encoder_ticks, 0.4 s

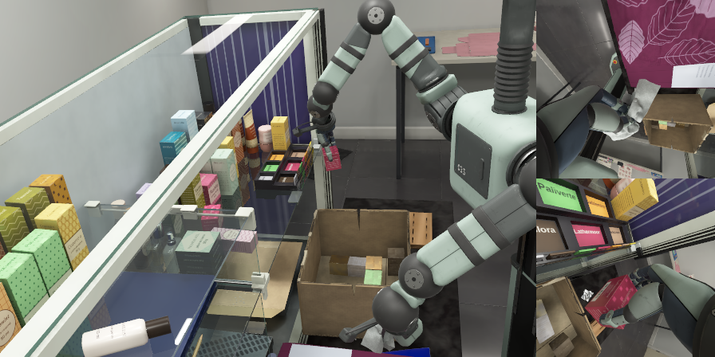R joints 154 20 -13 121 49 -22 49, 325 -459 386, -20 14 -97, -13 -99 -11, 67, tips 16 -1 105, 17 79 106, 3 78 105, -11 77 102. L joints 137 42 10 103 15 -59 88, 415 223 360, 4 -93 -36, 55 -28 79, 0, tips 9 -37 103, 18 -41 105, 3 -43 108, -10 -38 102. Torso joints 824. Base. Camera 702 966 1093, -11 -88 -46, -98 19 -11
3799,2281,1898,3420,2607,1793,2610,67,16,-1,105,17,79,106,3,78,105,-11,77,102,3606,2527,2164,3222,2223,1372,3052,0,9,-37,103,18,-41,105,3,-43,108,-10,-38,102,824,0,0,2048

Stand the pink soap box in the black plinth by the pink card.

3689,2269,1875,3211,2653,1692,2665,52,15,31,103,17,66,107,4,67,104,-10,73,102,3604,2527,2164,3220,2223,1370,3052,0,16,-64,89,15,-24,96,4,-29,99,-10,-38,102,824,0,0,2048
